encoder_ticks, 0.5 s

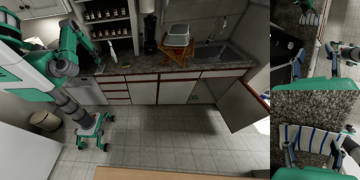R joints 120 -11 0 95 14 -25 86, 525 -215 901, 1 0 -100, -100 -1 -1, 93. L joints 113 36 72 137 70 49 -136, 377 48 1104, 32 -49 -81, -91 -41 -10, 60. Torso joints 405. Base. Camera -465 -813 1581, 65 14 -75, 8 -99 -12
3418,1919,2047,3126,2207,1766,3032,93,3334,2458,2869,3610,2848,2607,503,60,405,0,0,2048

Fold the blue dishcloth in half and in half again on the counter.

3509,1934,2127,3400,2233,2160,3018,82,3334,2459,2868,3610,2847,2607,503,60,405,0,0,2048
